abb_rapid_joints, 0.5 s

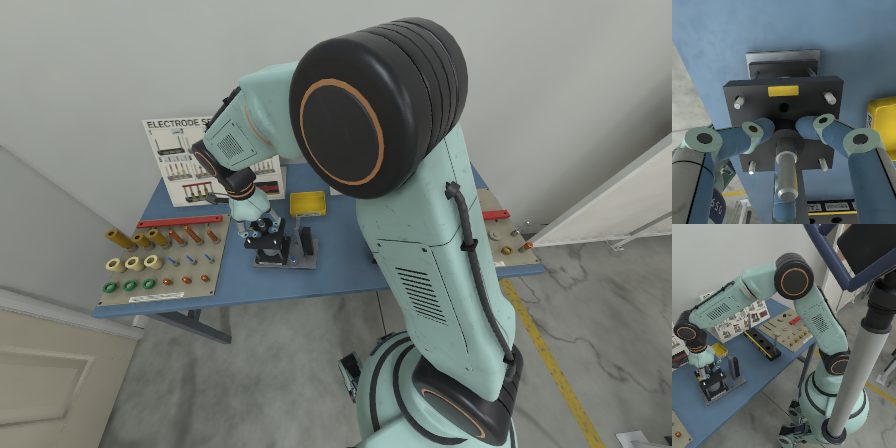R joints -27 23 96 -6 55 90, 443 223 1008, 0 -3 -100, 51 -86 2, 24, tips 0 -18 146, 17 10 147, -19 12 147. Torso joints 280. Base. Head -24 54. Camera 39 181 1520, 53 -24 -81, -41 -91 0
MoveAbsJ [-27.3,23.1,96.1,-5.9,55.1,89.6], vmax, fine, tool0;
g_MoveTo 24.4;
Set_thumb [0.0,-17.9,145.7];
Set_index [17.2,10.3,146.6];
Set_middle [-19.4,11.9,146.6];
Set_torso [280.0];
Set_base [0.0,0.0,0.0];
Set_head [-24.0,54.3];

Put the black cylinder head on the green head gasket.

MoveAbsJ [-27.2,23.4,96.5,-6.0,54.1,89.6], vmax, fine, tool0;
g_MoveTo 29.2;
Set_thumb [0.0,-21.5,146.1];
Set_index [19.6,11.9,146.7];
Set_middle [-21.8,13.9,146.7];
